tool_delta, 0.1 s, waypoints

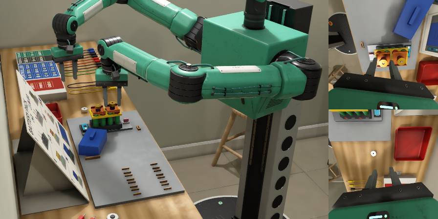R -339 775 1727, 1 100 0, -88 1 -47, 36. L -161 805 1582, 1 100 0, -100 1 -7, 36. Camera 1767, 1 46 89, 100 -3 0

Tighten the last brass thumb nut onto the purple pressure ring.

R501501500500500501500 L500500500499500469500
